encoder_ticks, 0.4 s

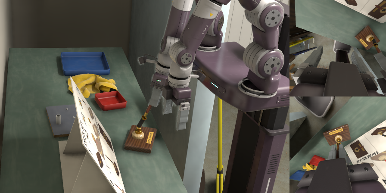R joints -39 23 19 119 -33 17 -70, 340 -7 1029, 15 -8 -99, 63 77 4, 12. L joints -3 11 23 122 0 24 3, 352 173 1068, 0 0 -100, 0 -100 0, 94. Torso joints 834. Base. Camera 1005 1367 1847, -37 -81 -46, -92 37 8
1605,2315,2268,3400,1675,2239,1248,12,2011,2176,2310,3432,2046,2323,2086,94,834,0,0,2048

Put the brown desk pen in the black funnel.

1619,2335,2310,3365,1609,2213,1302,9,2011,2176,2310,3432,2046,2323,2086,94,834,0,0,2048
